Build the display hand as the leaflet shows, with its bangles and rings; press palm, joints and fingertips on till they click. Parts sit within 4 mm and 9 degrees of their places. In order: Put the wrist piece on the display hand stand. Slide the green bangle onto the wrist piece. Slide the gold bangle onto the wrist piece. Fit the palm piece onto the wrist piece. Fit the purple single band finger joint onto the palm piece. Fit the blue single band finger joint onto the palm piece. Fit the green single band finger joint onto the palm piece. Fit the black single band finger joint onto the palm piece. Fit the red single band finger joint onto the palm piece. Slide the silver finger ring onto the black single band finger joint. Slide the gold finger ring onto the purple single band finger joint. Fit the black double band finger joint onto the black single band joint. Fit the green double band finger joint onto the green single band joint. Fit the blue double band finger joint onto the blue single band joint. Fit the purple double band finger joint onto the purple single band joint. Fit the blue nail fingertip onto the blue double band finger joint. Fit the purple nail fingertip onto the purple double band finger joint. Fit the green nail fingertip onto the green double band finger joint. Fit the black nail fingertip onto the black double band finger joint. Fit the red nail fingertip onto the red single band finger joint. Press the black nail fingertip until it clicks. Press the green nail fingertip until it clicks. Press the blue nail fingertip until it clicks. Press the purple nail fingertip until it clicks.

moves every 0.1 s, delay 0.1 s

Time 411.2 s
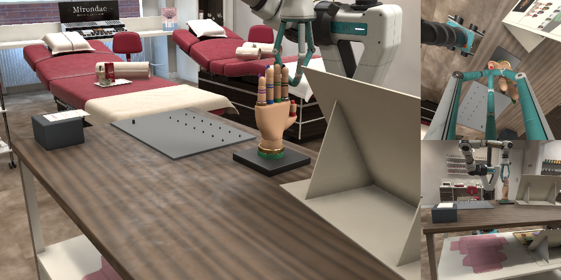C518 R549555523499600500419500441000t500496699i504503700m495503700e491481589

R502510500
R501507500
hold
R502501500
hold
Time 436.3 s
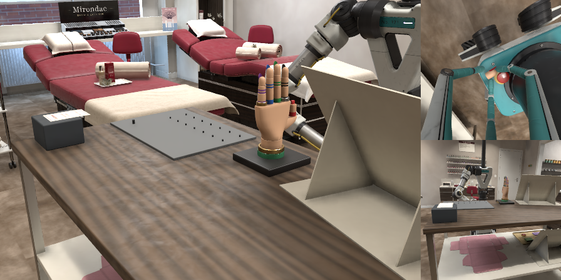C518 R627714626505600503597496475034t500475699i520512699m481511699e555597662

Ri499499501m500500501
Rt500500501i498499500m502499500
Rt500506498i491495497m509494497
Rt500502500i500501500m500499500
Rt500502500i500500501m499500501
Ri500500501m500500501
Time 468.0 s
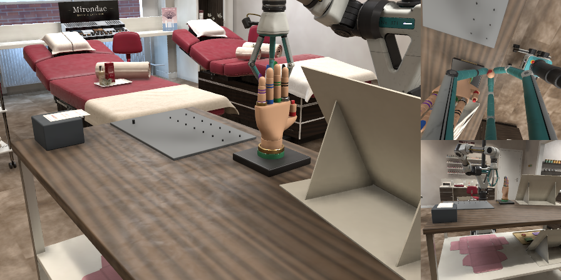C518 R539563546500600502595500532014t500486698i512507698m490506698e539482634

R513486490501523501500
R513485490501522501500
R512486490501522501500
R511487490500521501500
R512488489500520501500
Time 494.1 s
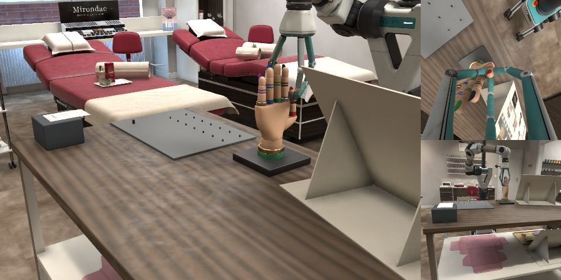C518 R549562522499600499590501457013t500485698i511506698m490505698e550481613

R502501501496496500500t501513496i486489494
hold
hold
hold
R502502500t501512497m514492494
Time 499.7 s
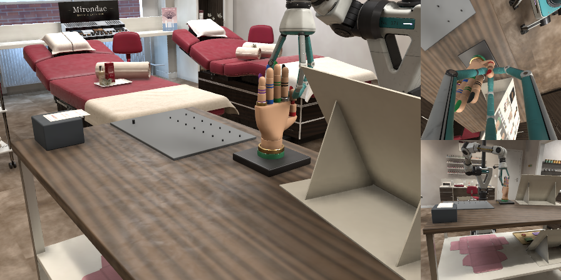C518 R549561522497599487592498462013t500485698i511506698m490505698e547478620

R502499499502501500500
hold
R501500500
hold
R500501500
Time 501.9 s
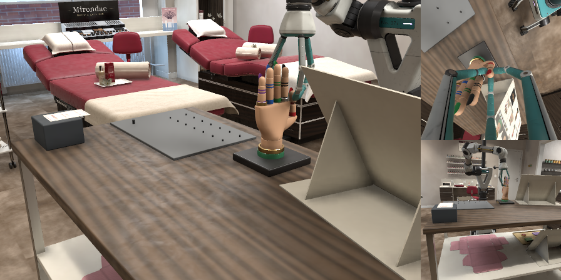C518 R549562523497599489592498461013t500485698i511506698m490505698e547479619

hold
R501502499
R502502500
R502503500
R501504500
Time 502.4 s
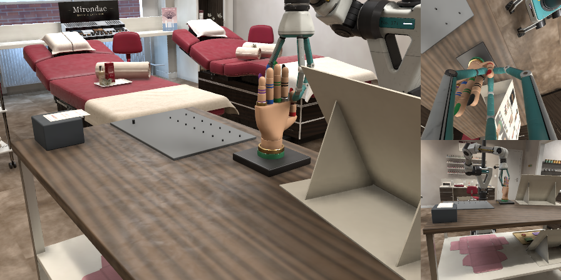C518 R549563522500600492592497461013t500485698i511505698m490505698e547481617

hold
R501503500
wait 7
Rt501518494i483485492m515489493
Rt501525491i474480487m525483487
R501503500t501526490i473479486m526483486
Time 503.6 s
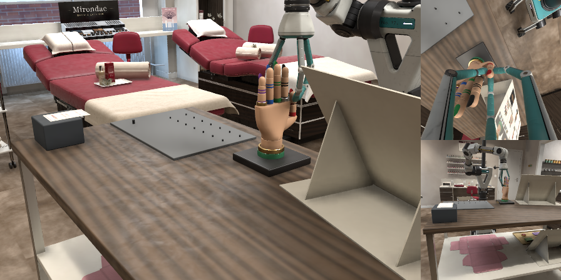C518 R549563522500600492592497461012t500485698i511505698m491505698e547481617

R501504500t501526489i473479485
R501505500t501525490
R501506500t501524491
hold
R501505500
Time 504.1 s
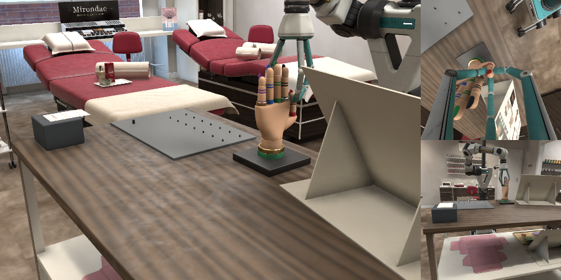C518 R549564522500600492592497461012t500485698i511505698m491505697e547481617

R502505500
R502506500
R501507500
R501508500
hold
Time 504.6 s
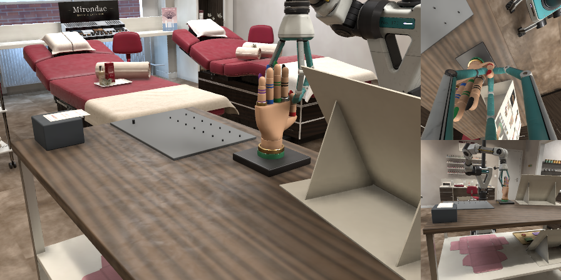C518 R549565522500600491592497461012t500485698i510505698m491505697e547481617

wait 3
Rt501525491m524483487
hold
hold
R501508500
hold
R501509500
R501510500
hold
R502510500i470484486m529484486
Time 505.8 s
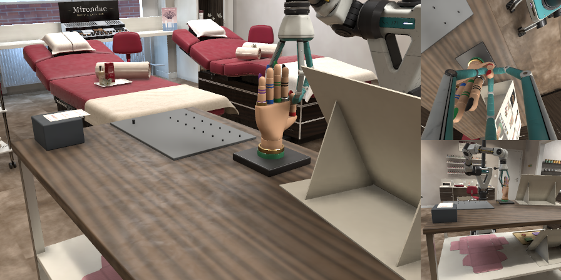C518 R549565522500600491592497461011t500485698i510505697m491504697e547482617

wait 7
R502508501
R501507501
R501505500
R502504500
R502503500
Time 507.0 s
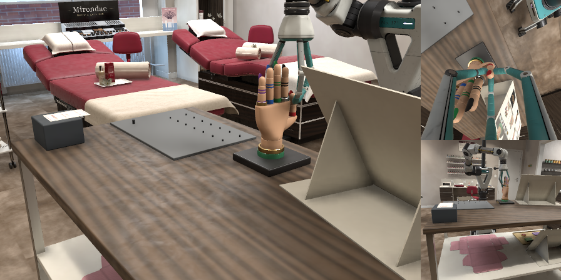C518 R549565522500600491592497461011t500486697i510506698m492505697e547482617

R502502500
R502501500
R502501500
R502500500i470483484
R502499500
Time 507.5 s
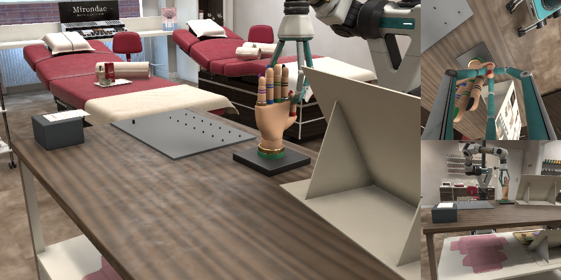C518 R549564522500600492592497461011t500486697i510506698m492505697e547481617

hold
R502499500
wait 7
R502499500
R502498500
hold
R502497500
hold
hold
hold
hold
hold
hold
Rt500523491i469483483
R502498500
R502500500
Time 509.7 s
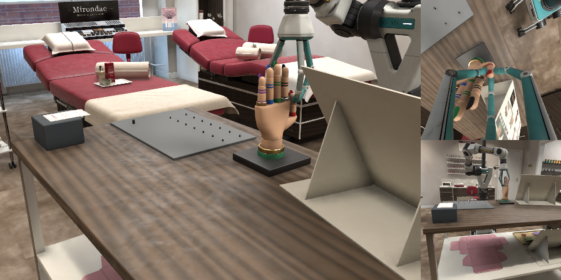C518 R549564522500600492592497461011t500486697i510507698m492506697e547481618

R502501500
R502502500
R501503500
R501504500
hold
R501504500
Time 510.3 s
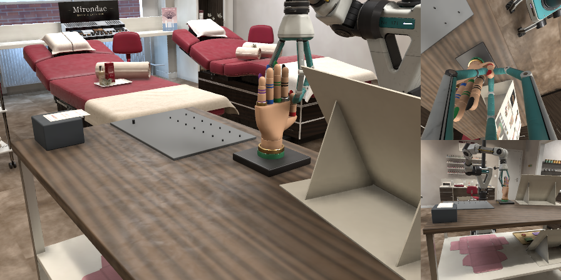C518 R549565522500600491592497461011t500486697i510507698m491506697e547481617

hold
Rt500523492m529483485
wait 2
R502501500
R502499500t500517494i477487489m523487489
R502498500t500506498i492495497m508495497
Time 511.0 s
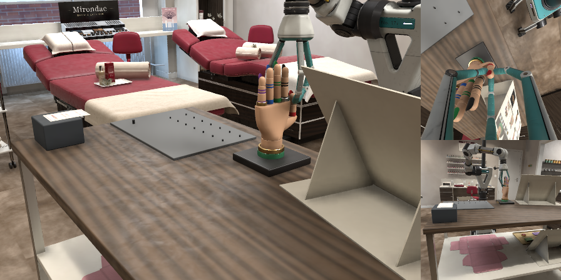C518 R549564522500600491592497461012t500486698i510507698m491506697e547481617

Rt500499500i501500500m499500500
Rt500499500i501501500m499501500
hold
R501499501
Rt500499500i501501500m499501500
R501499501
Rt500498500i502501500m498501500
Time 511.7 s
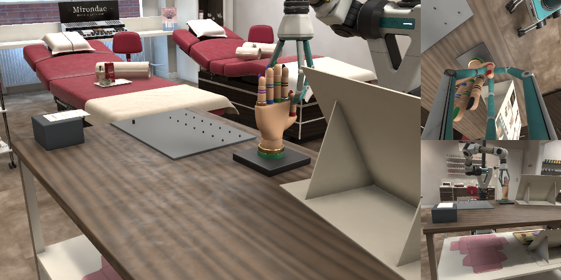C518 R549564523500600492592497461018t500483698i513509698m488508698e547481618

R502498501
R502497500i503502500m497502500
Rt500498501i504502501m495502501
Rt500498501i504501501m495502501
R501499500t500497501i503501501m496502501
hold
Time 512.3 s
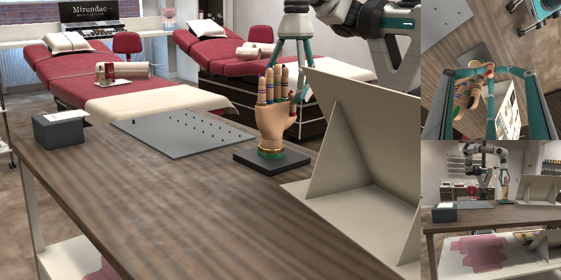C518 R549564523500600492592497461029t500479699i518511699m482510699e547481618

hold
Ri501500500
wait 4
R502496500
R502492500
R502486500501500500500
R502481500
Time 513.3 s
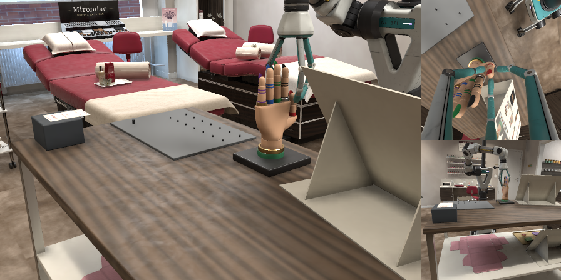C518 R549562523500600492592497461031t500478699i519511699m481511699e547480618

R503475501502500500500
R504471501503499500500
R508466504504497500500
R511464505504493500500
R509461504503484501500
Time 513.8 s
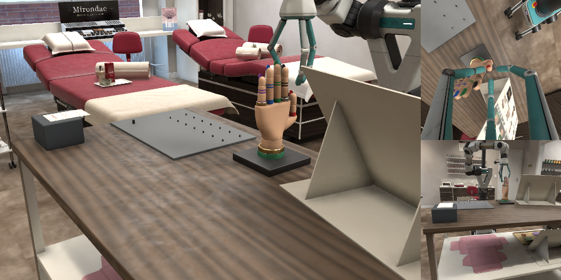C518 R551549524500600496593498464031t500478699i519511699m481511699e551476617

R505462503503475501500
R502468500502467501500
R501476499501464500500e505499493
R500483499501462500500
R500487500501462501500
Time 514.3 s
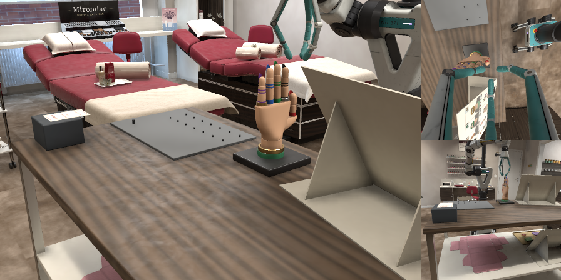C518 R552536525501600499599499511031t500478699i519511699m481511699e554474615

R500491499500461501500
R500494498500461500500
R499495498500461500500
R499496498500461500500
R498497497500462501500
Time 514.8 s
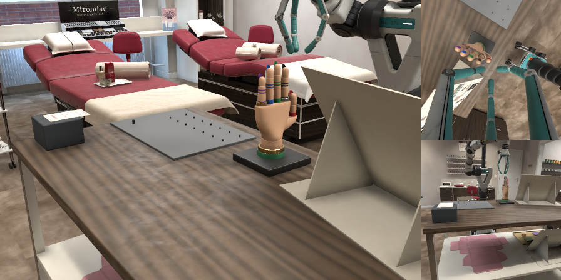C518 R551533524501600499576500565031t500478699i519511699m481511699e553476613

R498496497500462501500
R497497496500462501500
R497497496500461500500
R496498496500461500500
R495497496500461500500
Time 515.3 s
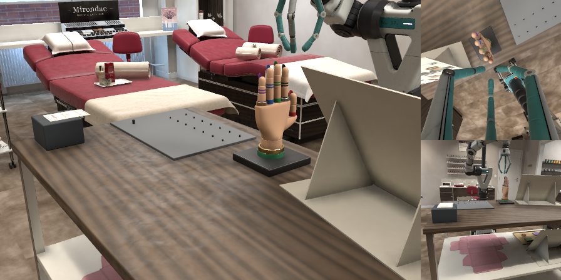C518 R549532523501600500526500597031t500478699i519511699m481511699e553479610

R495497495500462500500e503504493
R495498495500464500500
R496499495500467500500
R496499496500469501500
R496499497499473501500
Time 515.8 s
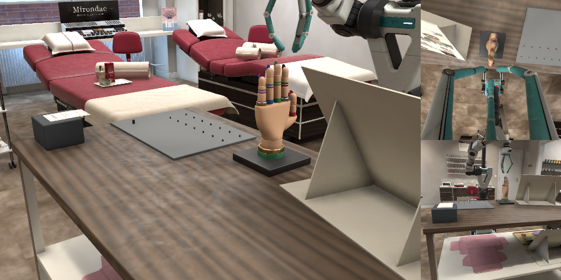C518 R546532521501600500472500596031t500478699i519511699m481511699e554481607

R497498497499477500500
R497499498500481500500
R498499498500484500500
R500499498500488501500
R501498499500492500500
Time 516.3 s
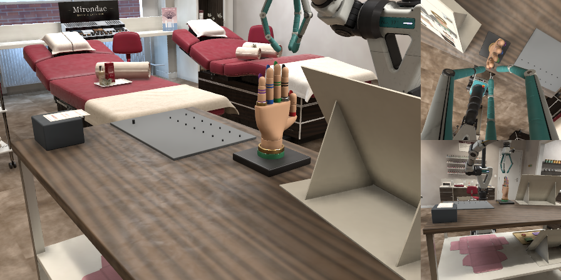C518 R544532520501600500445500583031t500478699i519511699m481511699e555482606

R501499499500496500500
R502499499500498500500
hold
hold
R502499501
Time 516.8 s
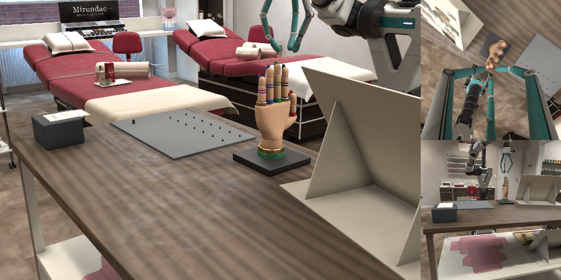C518 R544532519501600500441501581031t500478699i519511699m481511699e555482606

hold
hold
Rt500500501m499500501
Rt500515503i496499503m503498503
Rt500546501i493499509m509494509
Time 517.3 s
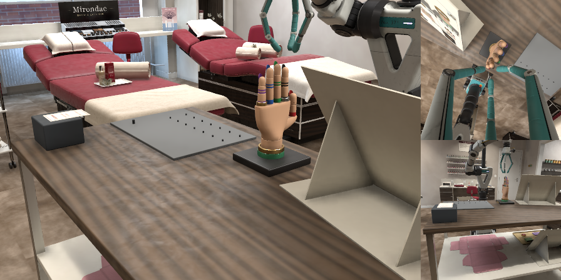C518 R544532519501600500442501581029t500482701i519511700m481511700e555482606

Rt500574488i484496510m515490511
Rt500575475i487499509m516490508
Rt500549476i485496503m511493503
Ri491497501m506496500
Rt500509493i496498500
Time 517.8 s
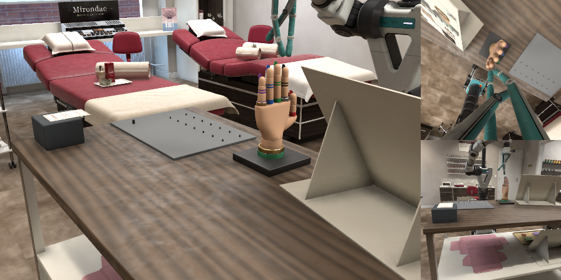C518 R544532519501600500442501581045t500574677i502509713m497499712e555482606

Rt500496503i493494495m502500497
Rt500470517i500495479m500503481
Rt500441524i508498454m493507455
Rt500440517i515502443m487513444
Ri512501461m485513459
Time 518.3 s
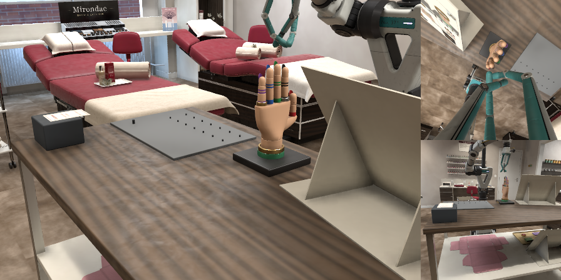C518 R544532519501600500442501581019t500532692i509504670m494498668e555482606

Rt500475506i504503481
Rt500489501i504502494m497503493
Rt500493501i502501494
hold
Ri500500498
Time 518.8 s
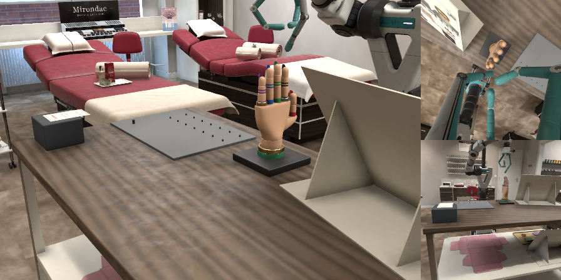C518 R544532519501600500442501581008t500500700i513508646m486508646e555482606

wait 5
R504499501 B502500500
R505499502 B504500500
R506499503 B506500500
R507499505 B507500500
R510499507 B508500500
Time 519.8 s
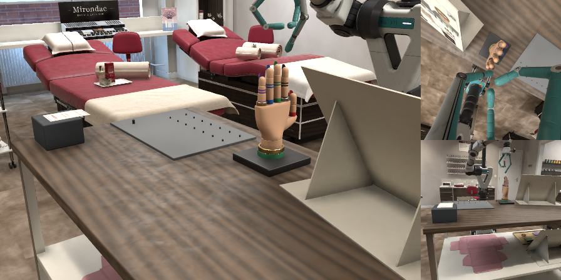C518 R544532519501600500442500581008t500500700i513508646m486508646e552481606

R511499507 B509500500
R512499508 B511500500
R513499508 B512500500
R514499509 B513500500
R515499510 B514500500
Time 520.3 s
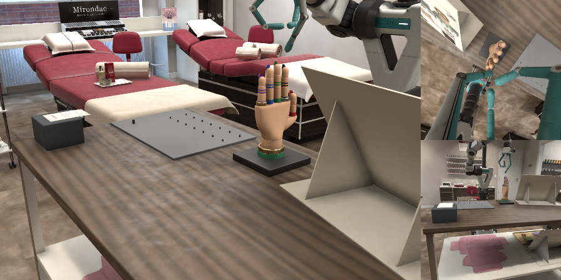C518 R544532519501600500442500581008t500500700i513508646m486508646e545480607

R516498511 B515500500
R516499512 B516500500
R517499512 B516500500
R517499512 B517500500
R518499512 B517500500
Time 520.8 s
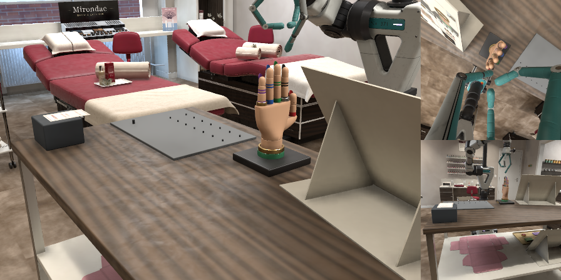C518 R544532519500600500442500581008t500500700i513508646m486508646e536478606

R518499512 B517500500
R517499513 B516500500
R517499513 B516500500
R517499512 B516500500
R516499511e499496509 B516500500
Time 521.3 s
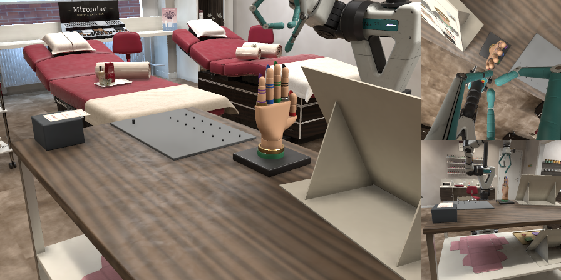C518 R544532519500600500442501581008t500500700i513508646m486508646e528476606

R516499510 B515500500
R515499510 B514500500
R514498510 B513500500
R513499509 B512500500
R512499508 B510500500
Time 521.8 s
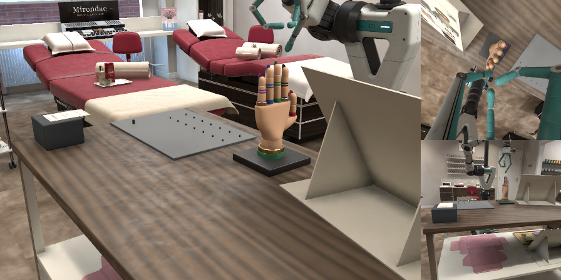C518 R544532519501600500442501581008t500500700i513508646m486508646e522475604

R511499507 B509500500
R510499506 B508500500
R508499505 B507500500
R506499504 B505500500
R505499503 B503500500
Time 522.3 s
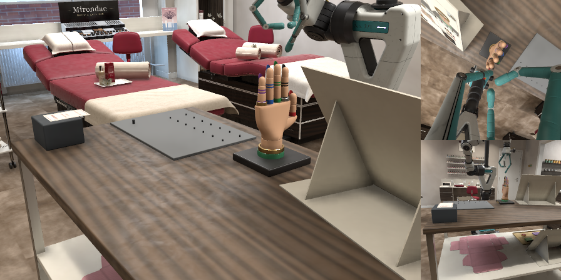C518 R544532519501600500442501581008t500500700i513508646m486508646e518474604

R504499502
hold
hold
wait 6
R501501499
R500504498
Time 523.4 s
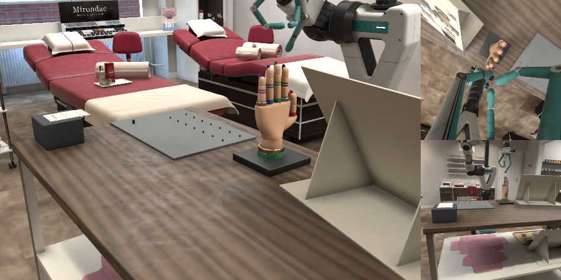C518 R544532519501600500442501581008t500500700i513508646m486508646e518474604

R500508497
R499510497
R500511498
R500511499
R501510499
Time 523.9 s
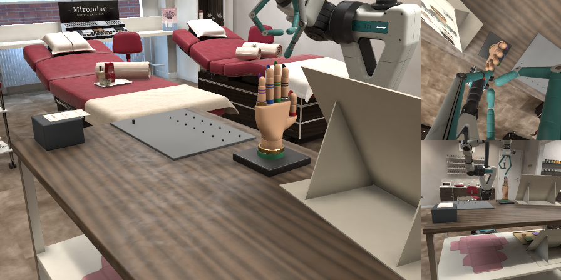C518 R544537519501600500442500581008t500500700i513508646m486508646e517476603

R501509500
R502507500
R502505500
hold
hold
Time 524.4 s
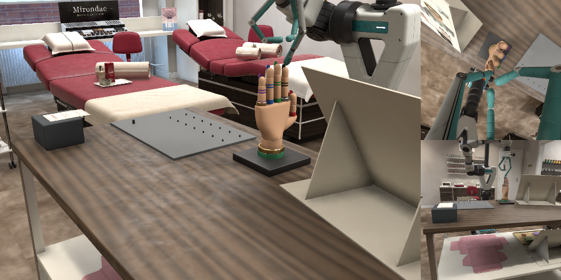C518 R543540519501600500442500581008t500500700i513508646m486508646e516478603

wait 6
R502501500
R502502500
hold
R501502500
hold
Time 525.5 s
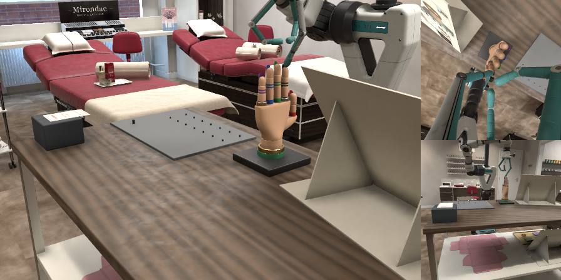C518 R543541518501600500442501581008t500500700i513508646m486508646e516478603

R502502500
R502503500
R502504499t500499500
R501504500
R501505500t500497501
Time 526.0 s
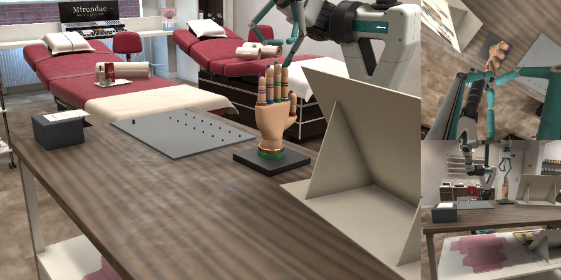C518 R544541518501600500442501581010t500503698i513508646m486508646e515478603

hold
Rt500495502
hold
Rt500494503
hold
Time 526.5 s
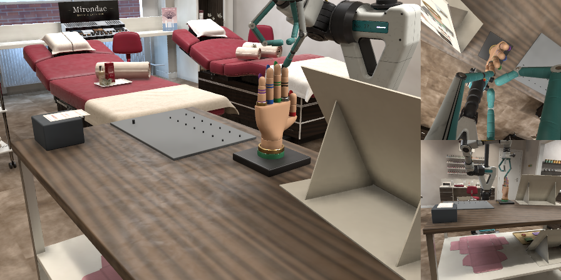C518 R544541518501600500442501581009t500502698i513508646m486508646e515478603

Rt500494503
Rt500494503
hold
Rt500494503
hold
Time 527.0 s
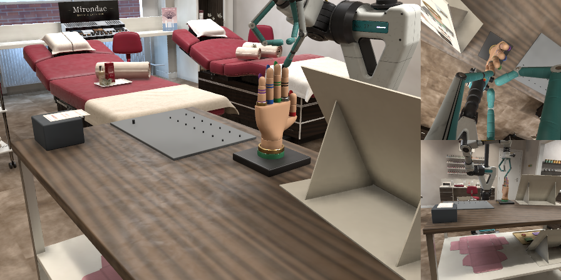C518 R544541518501600499442501581009t500501699i513508646m486508646e515478603

Rt500493504
R501505500
R501506501
R501507501
R500508501
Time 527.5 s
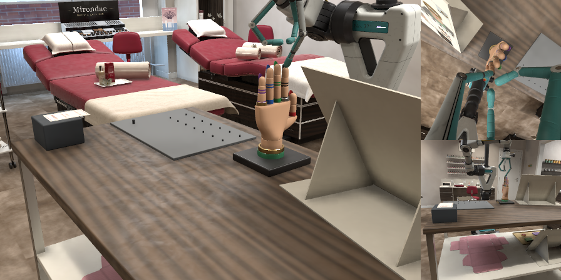C518 R544541519501600499442501581008t500501700i513508646m486508646e515478603

hold
R500509500
Rt500493503
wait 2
Rt500492503
hold
